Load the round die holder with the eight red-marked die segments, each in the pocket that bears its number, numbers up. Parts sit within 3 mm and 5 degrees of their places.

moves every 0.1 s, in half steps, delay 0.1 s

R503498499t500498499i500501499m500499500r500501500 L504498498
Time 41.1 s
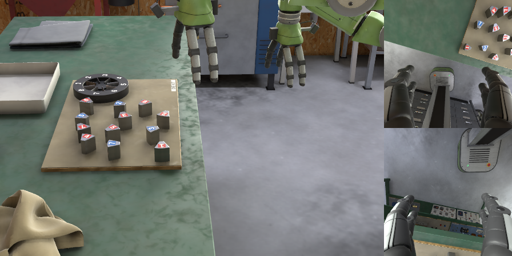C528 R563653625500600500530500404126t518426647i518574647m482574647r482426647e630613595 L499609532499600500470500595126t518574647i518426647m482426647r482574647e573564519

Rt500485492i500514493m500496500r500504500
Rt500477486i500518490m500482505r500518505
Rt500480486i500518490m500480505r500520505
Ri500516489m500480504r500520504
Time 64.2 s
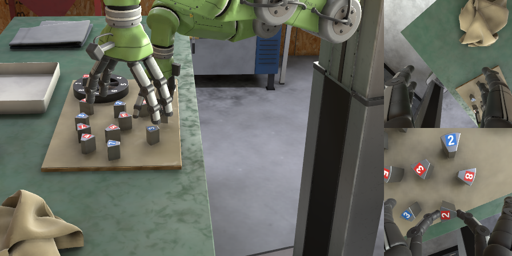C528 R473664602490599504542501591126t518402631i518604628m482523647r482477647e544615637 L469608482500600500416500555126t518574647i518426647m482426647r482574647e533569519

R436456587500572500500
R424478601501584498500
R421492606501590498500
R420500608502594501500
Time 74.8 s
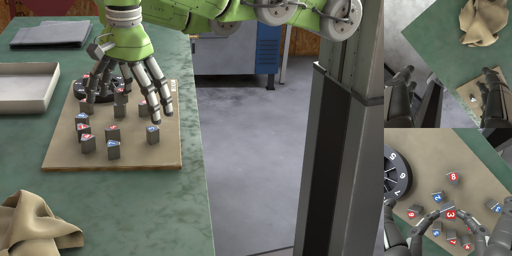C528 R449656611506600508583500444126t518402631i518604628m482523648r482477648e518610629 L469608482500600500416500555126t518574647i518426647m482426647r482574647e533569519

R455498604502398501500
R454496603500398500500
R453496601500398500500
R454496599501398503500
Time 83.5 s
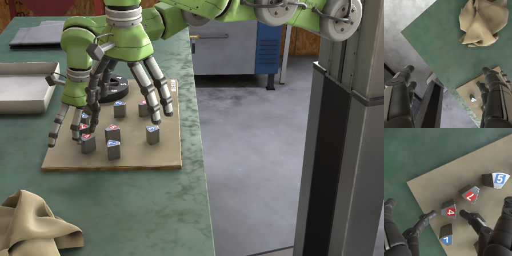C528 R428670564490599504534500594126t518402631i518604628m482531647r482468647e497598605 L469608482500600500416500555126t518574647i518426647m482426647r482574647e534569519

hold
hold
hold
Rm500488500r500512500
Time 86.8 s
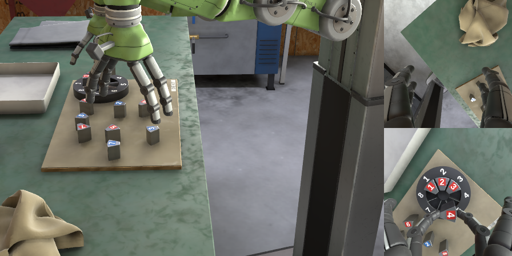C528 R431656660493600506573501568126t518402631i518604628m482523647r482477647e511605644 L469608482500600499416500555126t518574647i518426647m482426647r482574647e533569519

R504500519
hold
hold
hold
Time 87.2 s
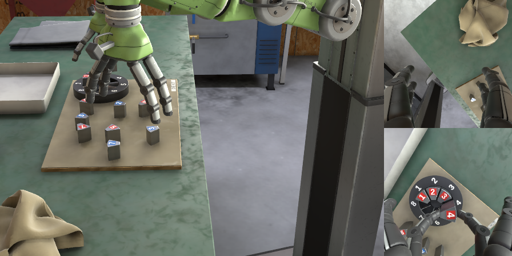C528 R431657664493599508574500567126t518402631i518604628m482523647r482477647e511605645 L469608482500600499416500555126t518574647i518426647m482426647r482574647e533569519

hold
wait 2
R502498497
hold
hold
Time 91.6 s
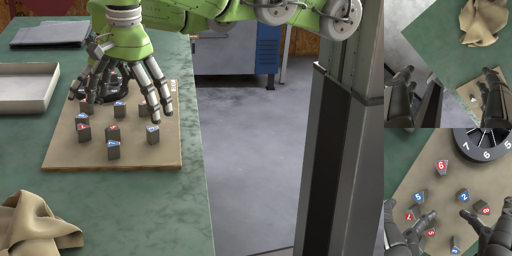C528 R440661600493599509575499566126t518402631i518604628m482531647r482469647e515608625 L469608482500600499416500555126t518574647i518426647m482426647r482574647e533569519

R514508407
R510514435
R506516461497498501500
R503512483
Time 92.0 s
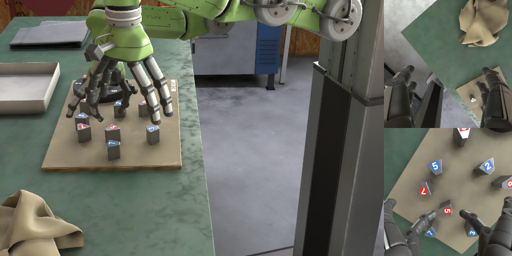C528 R443663579493599509575499567126t518402631i518604628m482531647r482469647e512607615 L469608482500600499416500555126t518574647i518426647m482426647r482574647e534569519

hold
hold
hold
hold
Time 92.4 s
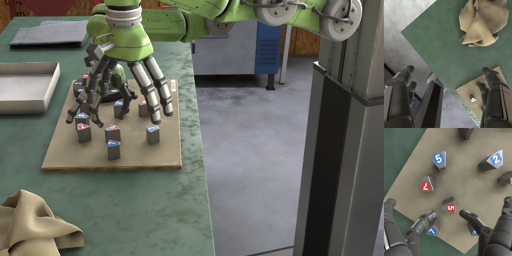C528 R443664578493599508574500567126t518402631i518604628m482531647r482469647e512607615 L469608482500600499416500555126t518574647i518426647m482426647r482574647e534569519

hold
R501498503
hold
hold
R502498504
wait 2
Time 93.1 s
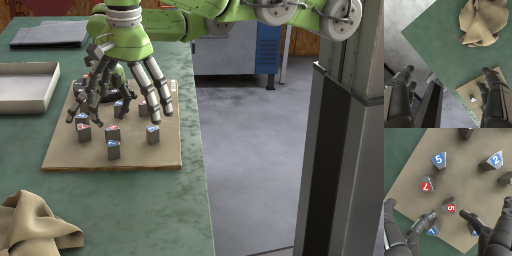C528 R443664578493599508574500567126t518402631i518604628m482531647r482469647e512607615 L469608482500600500416500555126t518574647i518426647m482426647r482574647e533569519

R502510501
R502520501
R503530502
R503532502
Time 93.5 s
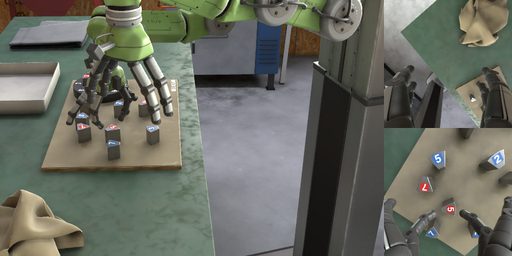C528 R443667578493599508574500567126t518402631i518604628m482531647r482469647e512608615 L469608482500600500416500555126t518574647i518426647m482426647r482574647e533569519

R503526502
R501514503
R501506503
hold
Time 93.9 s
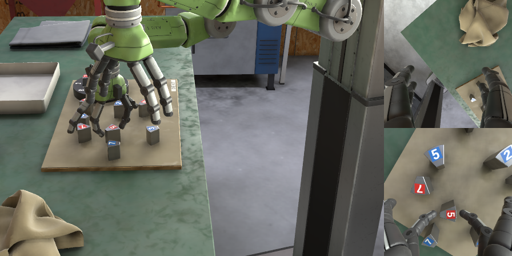C528 R443672578493599508574500567126t518402631i518604628m482531647r482469647e512609616 L469608482500600500416500555126t518574647i518426647m482426647r482574647e533569519

hold
hold
Rm500488500r500512500
hold
hold
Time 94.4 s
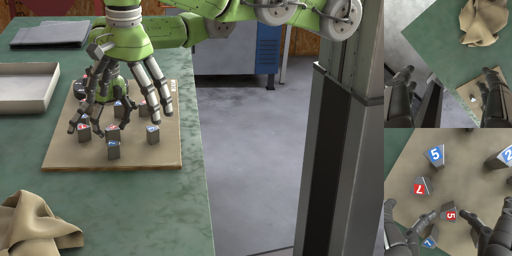C528 R443672578493599508574500567126t518402631i518604628m482526647r482474647e512609616 L469608482500600500416500555126t518574647i518426647m482426647r482574647e533569519

Rm500494499r500506499
Rm500490498r500509498
Rm500486497r500513497
Rm500485496r500515496
Rm500484496r500516496
Rm500483494r500517494
Rm500482494r500518494
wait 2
R501482506
R501462513500502500500
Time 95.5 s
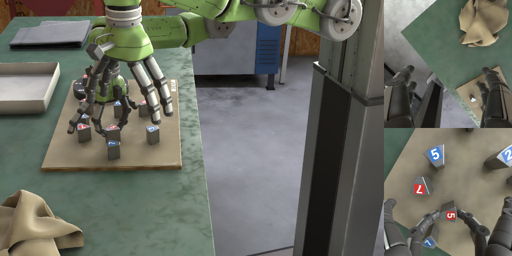C528 R444671579493599508574500567126t518402631i518604628m482523647r482477647e512609616 L469608482500600500416500555126t518574647i518426647m482426647r482574647e533569519

R498436534499508502500
R498424563500514500500
R494436596500522500500
R493462621501530498500
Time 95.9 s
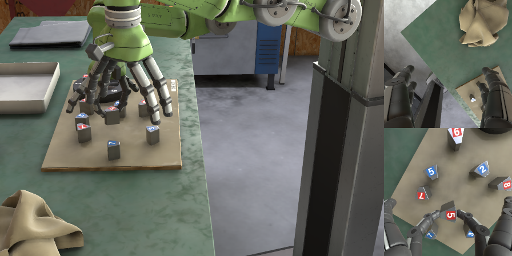C528 R442658590493599508580501560126t518402631i518604628m482523647r482477647e514607621 L469608482500600500416500555126t518574647i518426647m482426647r482574647e534569519

R491484638501538498500
R489492645501544498500
R490498647501550498500
R490500647500552500500
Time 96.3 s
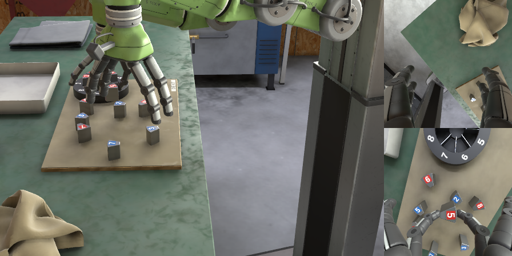C528 R440657618496600509594500534126t518402631i518604628m482523647r482477647e516608630 L469608482500600500416500555126t518574647i518426647m482426647r482574647e533569519

R491500646502548501500
R490498643503542499500
R490496628503534499500
R493496609500526500500
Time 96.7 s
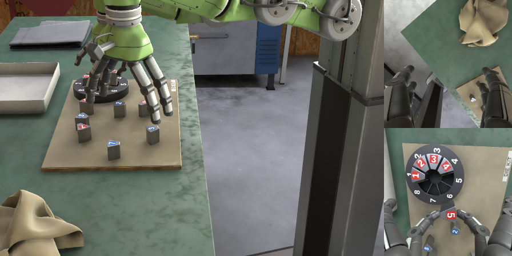C528 R438657643499600510600500507126t518402631i518604628m482523647r482477647e515608637 L469608482500600500416500555126t518574647i518426647m482426647r482574647e533569519

R496498578500518500500
R497500550502512501500
R499500521
hold
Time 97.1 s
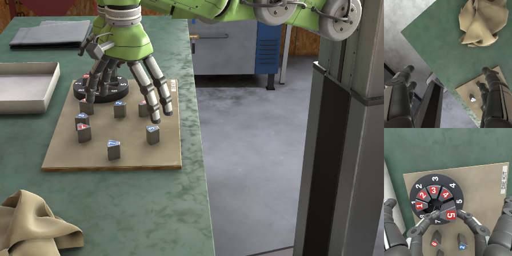C528 R437657658500600510600500495126t518402631i518604628m482523647r482477647e512607642 L469608482500600499416500555126t518574647i518426647m482426647r482574647e533569519

hold
R503496499
hold
hold
R503504499500502500500
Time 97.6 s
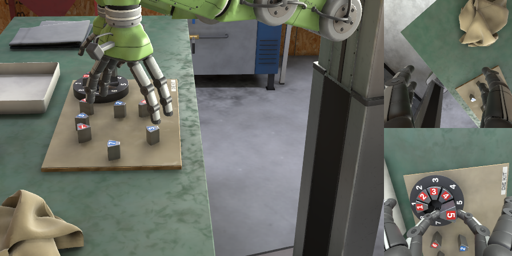C528 R437657658500599510600500495126t518402631i518604628m482523647r482477647e512608642 L469608482500600499416500555126t518574647i518426647m482426647r482574647e533569519

R505512496
R505522496
R504526498500500500500
R503528499
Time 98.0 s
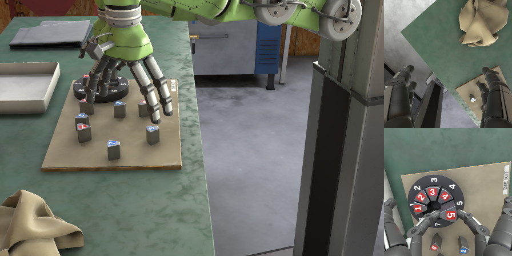C528 R437661657501599510600500494126t518402631i518604628m482523647r482477647e513609642 L469608482500600499416500555126t518574647i518426647m482426647r482574647e533569519

R503526499
R503522499
R503518499
R503514499
